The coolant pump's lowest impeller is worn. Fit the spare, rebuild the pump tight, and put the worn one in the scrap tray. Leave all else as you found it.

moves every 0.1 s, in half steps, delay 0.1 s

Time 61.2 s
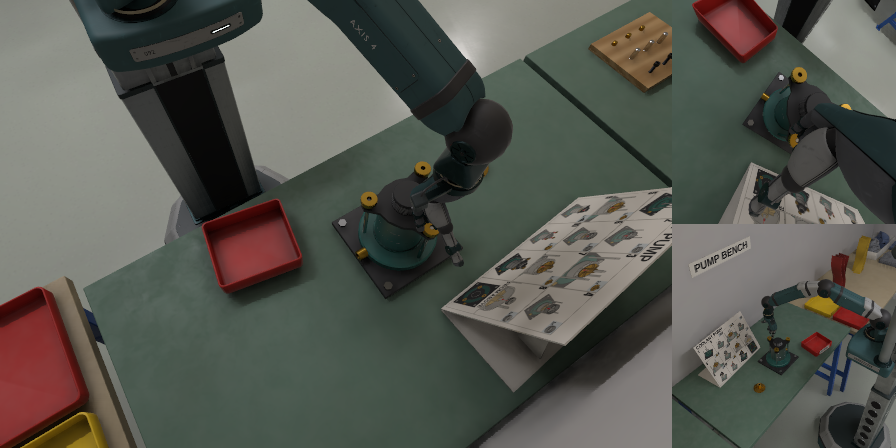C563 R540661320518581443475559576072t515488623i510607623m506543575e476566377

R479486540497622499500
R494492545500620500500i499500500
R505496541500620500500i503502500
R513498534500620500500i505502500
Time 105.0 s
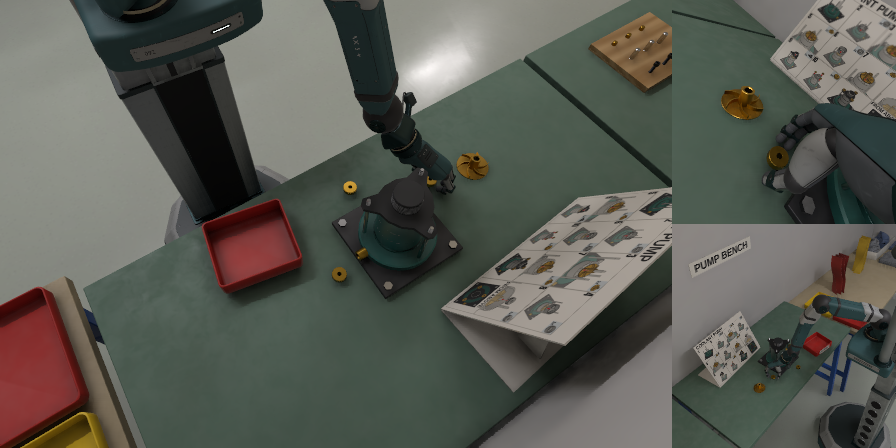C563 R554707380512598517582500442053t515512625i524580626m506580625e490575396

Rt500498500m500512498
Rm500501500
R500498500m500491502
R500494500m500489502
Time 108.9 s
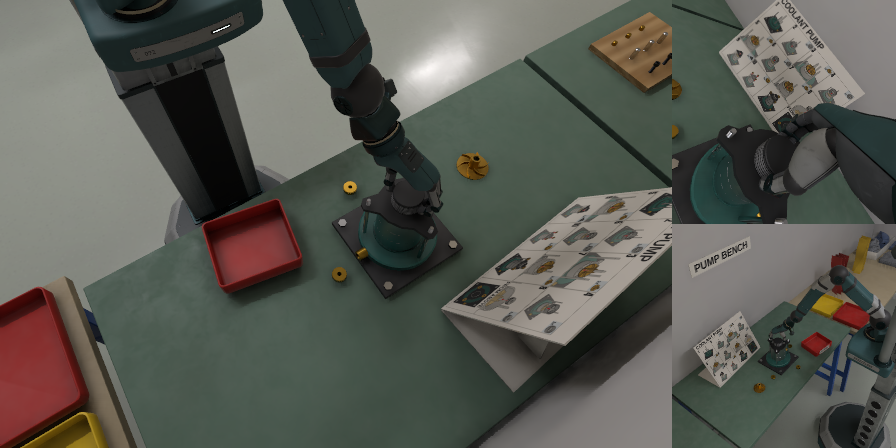C563 R533668346500600500582501443053t515511624i524578625m506578625e465543388

Rt502533493i499485498m500485496
R500496500i499484497
R500488500t502532492i498482496m500483495
R500482500
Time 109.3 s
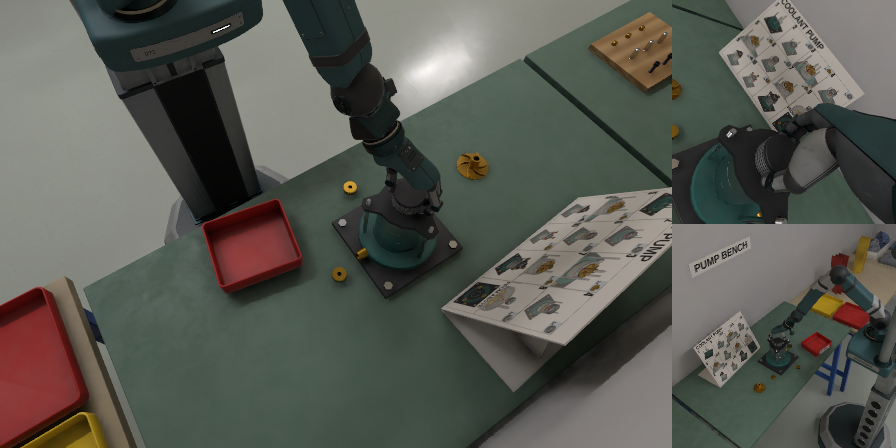C563 R533668346500600500582501443048t515514624i524578625m506578625e465543388

R500480500
R500480500i498483497
R500478500
R498476501
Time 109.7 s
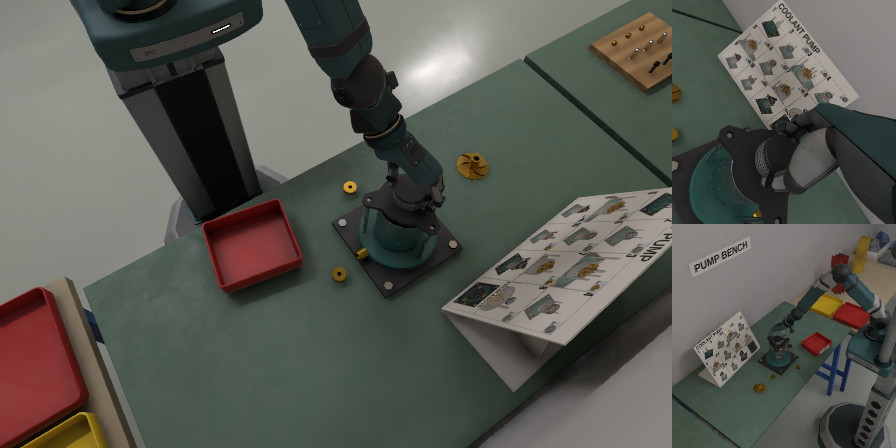C563 R533664346500600500582500443048t515514624i524577625m507577625e463541389

R498474501
R500478500
R500488500
hold
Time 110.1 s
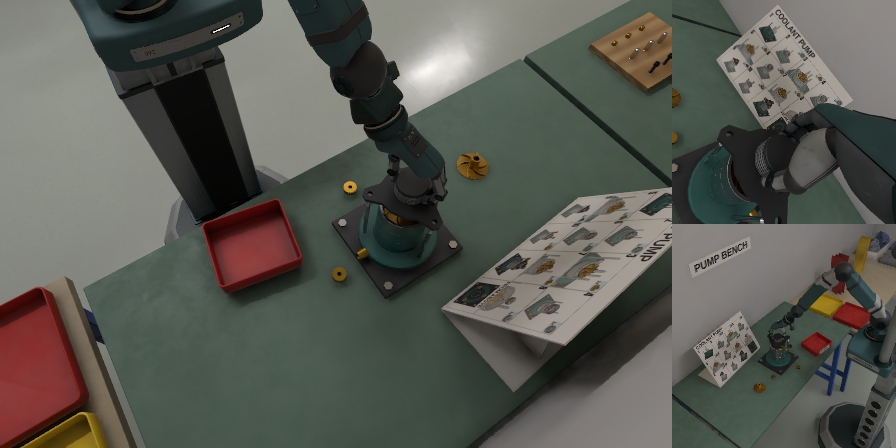C563 R533659346500600500582500443048t515514624i524577625m507577625e461538391

hold
R487498488499504498500
R470498473499508498500
R452500452500512500500
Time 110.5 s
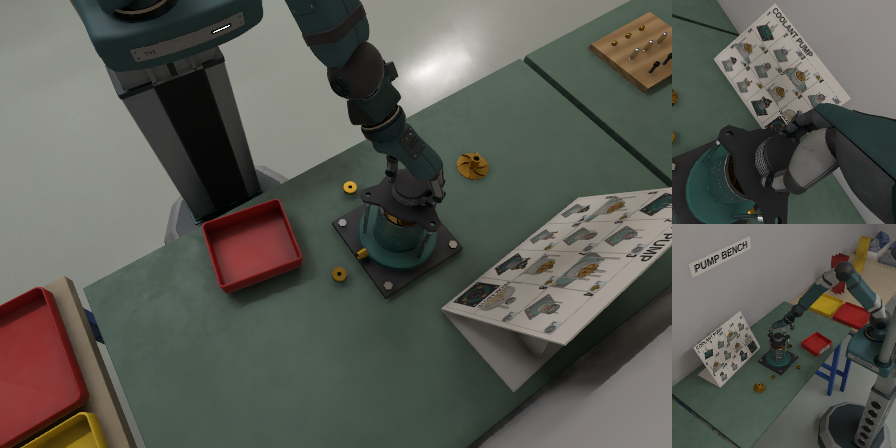C563 R531659345500600500581500442048t515514624i524577625m507577625e460538391

R437502436500516500500
R429500426500520500500t504532492m499484496
R425500421500522500500
R424504418500522500500
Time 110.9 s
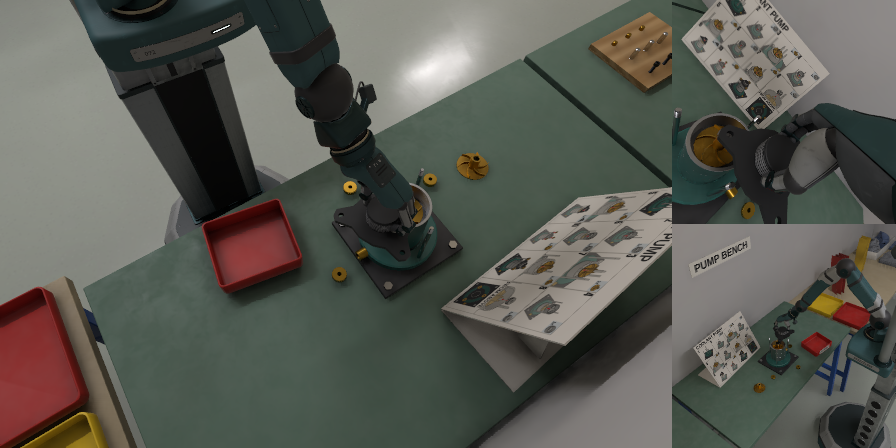C563 R518659331500600500573500432048t515514624i524577625m506577625e455537386

R421510417500522500500
R422518418500522500500
R424528424500520500500
R426542428500520500500
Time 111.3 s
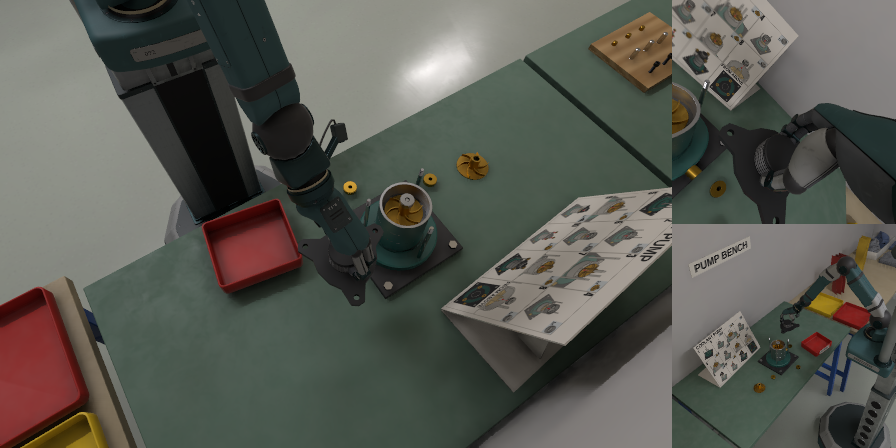C563 R502662314500600500561500420048t516514624i524578625m506577625e450539378

R427552427498518501500
R428560429498518501500
R431564430500518500500t501532492
R435564430500516500500
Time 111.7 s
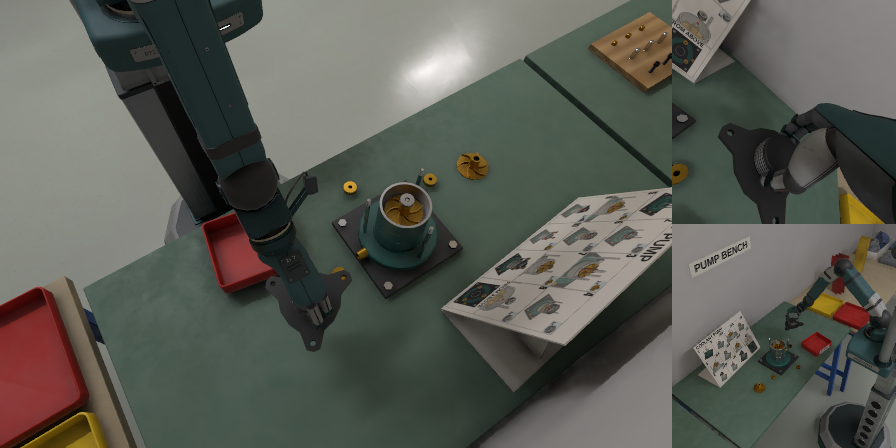C563 R488674299500600500549500413048t516514624i524578625m506577625e447547367

R436564432498516501500
R437564434498516501500
R438566438498514501500
R455568455498510501500
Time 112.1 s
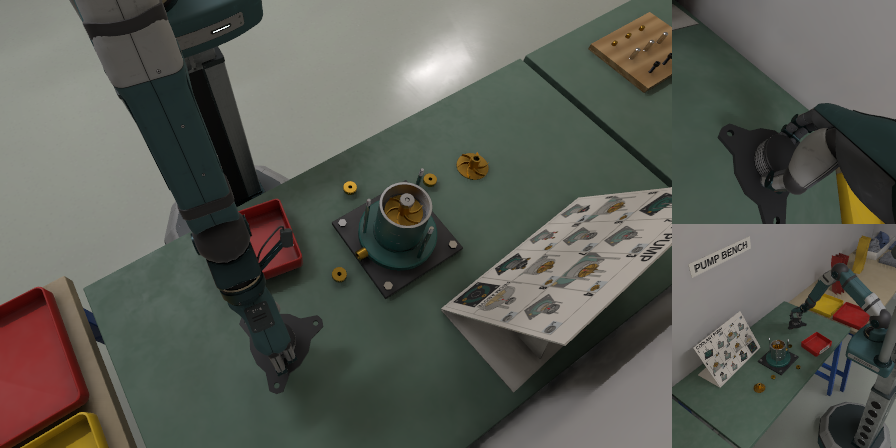C563 R475688285500600500538500407048t516514624i524578625m506577625e443559355

R473568474498506501500
R488554490
R495536498
R498524501
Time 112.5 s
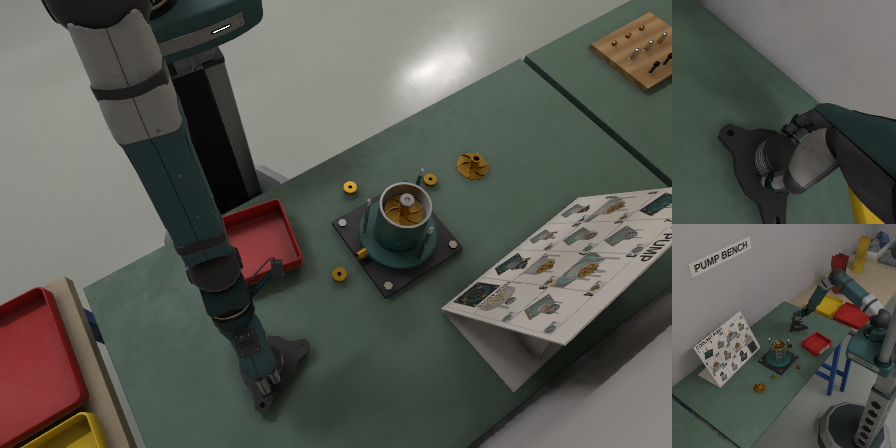C563 R470701280500600500535500406048t515514624i524578625m506577625e441572348

R500516500
R500508500
hold
hold
R500502500t500517498i499491499m500492498
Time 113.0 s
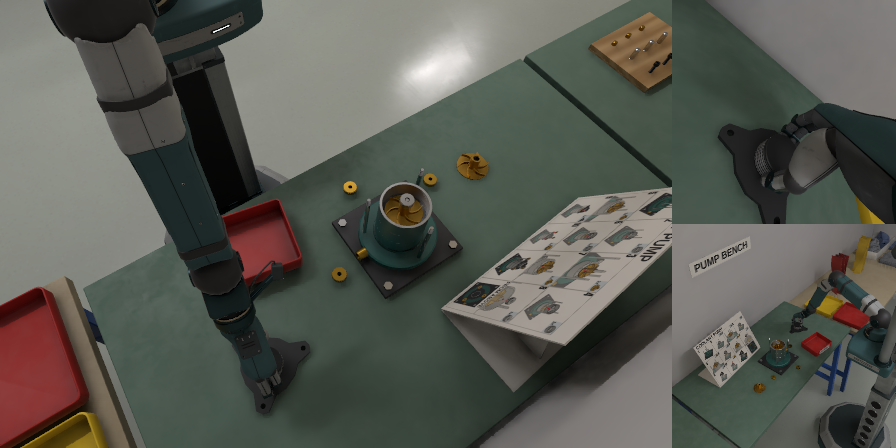C563 R469704280500600500535500406049t515514625i524578625m506577625e441575347

Rt499500500i500499500m500499500
Rt500498500i500502500m500502500
Rt500496500i500504500m500504500
Rt500491500i500511500m500511500
Rt500490500i500512500m500512500
Rt500494500i500507500m500507500
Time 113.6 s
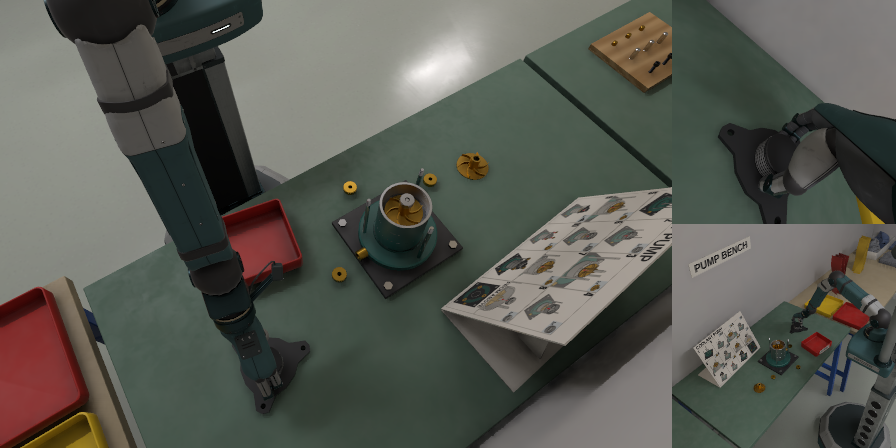C563 R469704280500600500535500406063t515507625i524585626m506585626e441575347

Rt500499500i500501500
R500490500
R499472503
R500454506502502499500t500501500
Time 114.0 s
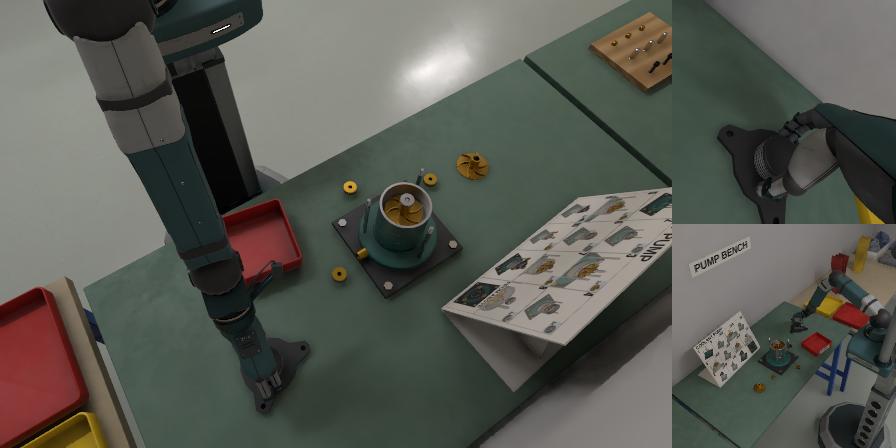C563 R469703280500600500535500406070t515504625i524589626m506589625e441575347

R505440509503506497500
R521436522511514489500
R542440544520528480500
R562444562528540472500
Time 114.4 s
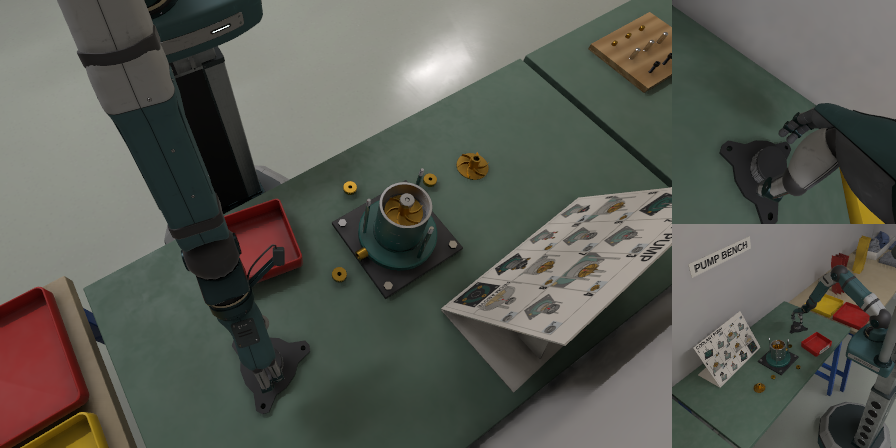C563 R473690284506600505527503404069t515505625i524589626m506589625e441564351

R573448573531548469500
R575448579535554469500
R573448579537556473500
R572448577536556476500
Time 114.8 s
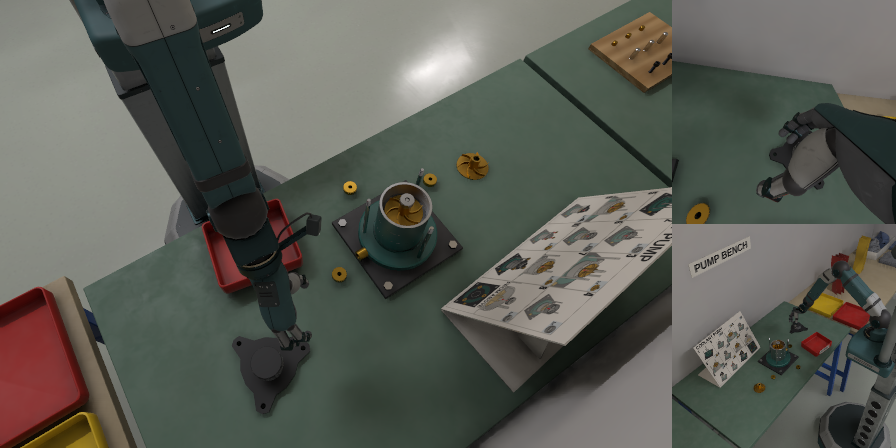C563 R488678300533592521493524403069t515505625i524589626m506589625e445553361

R575448574535556480500
R576448572534558483500
R575450568534558487500
R574454566532558490500
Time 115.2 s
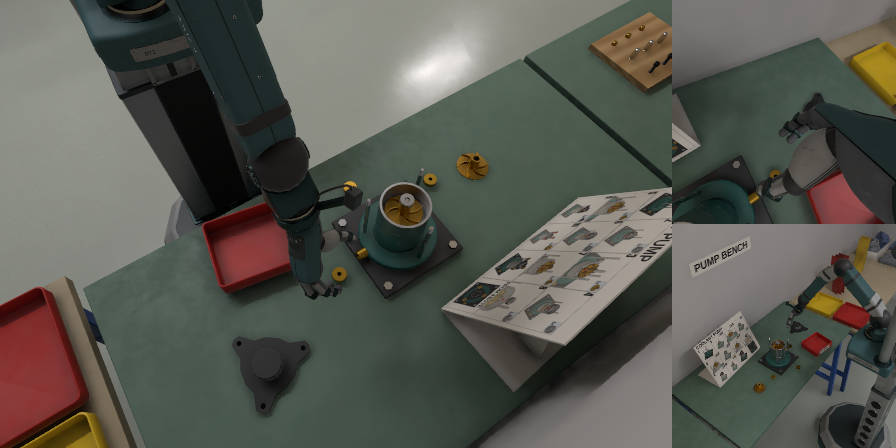C563 R504667316556580523460550423069t515505625i524589626m506589625e450544372

R576456565529560493500
R578462565529560498500
R580470564528562500500
R577478563525564503500
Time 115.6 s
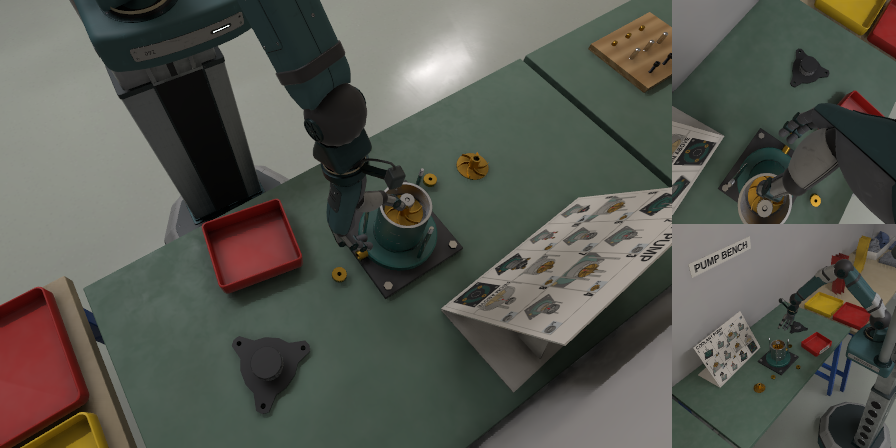C563 R520658329567573512436565460069t515505625i524589626m506589625e455540381

R574484564523564509500
R567490564519562510500
R559496559514556510500
R546500547510546509500
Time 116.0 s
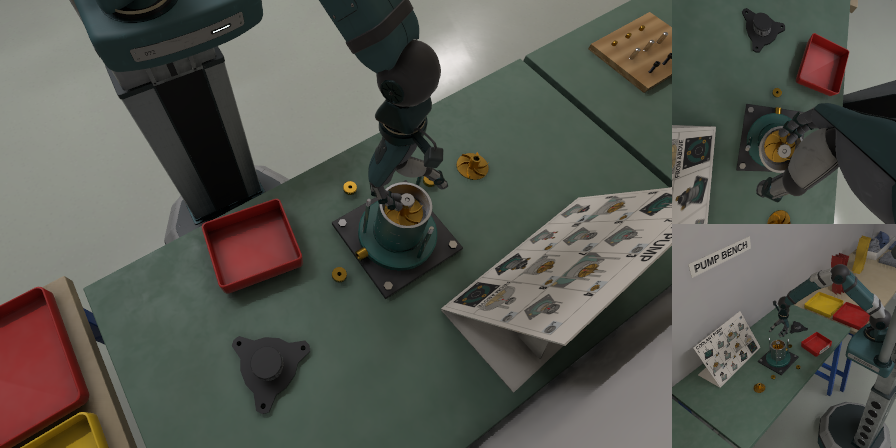C563 R535655342564576492424564504069t515505625i524589626m506589625e464543388

R531500531507532508500
R515500518504518505500
hold
hold
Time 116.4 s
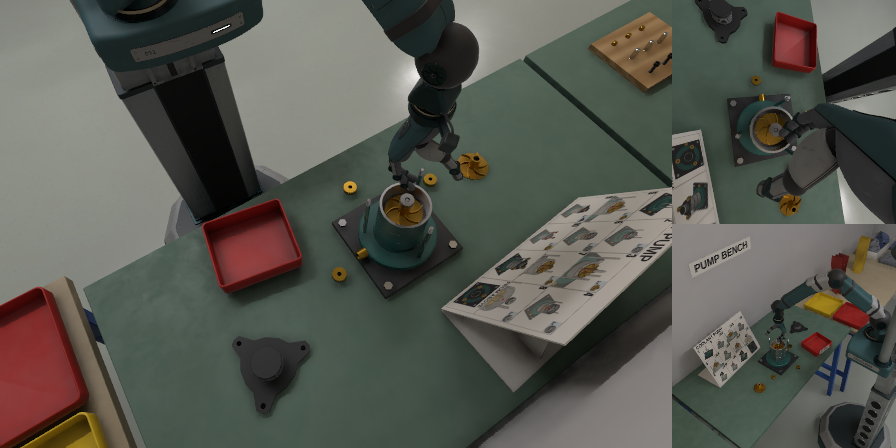C563 R541655348558580483423560523069t515505625i524589626m506589625e470546391

R500500500
R500500500500500500500
hold
Ri499501500m500499500
Rt500496500i497505500m499487496
Rt500490500i494511500m499466481
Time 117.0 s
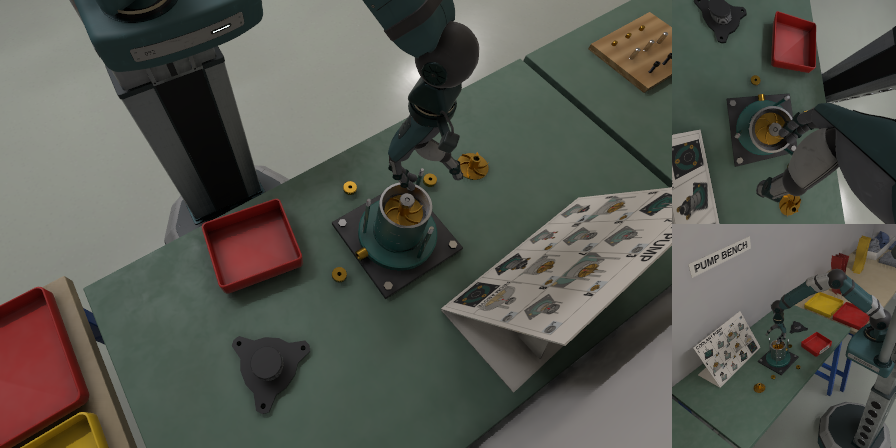C563 R541655348558580483423560523069t515505625i524589626m506589625e470546391

Rt500485499i493514499m500459463
Rt500487498i494511498m501468459
Rm501486470
hold
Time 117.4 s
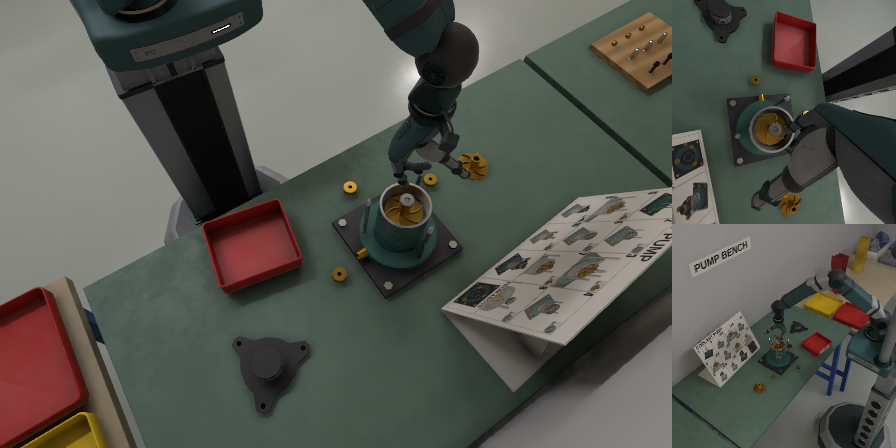C563 R541655348558580483423560523069t515491624i517603625m505547592e470546391

Rm500499494
Rm500500495
R500506500
R499518498
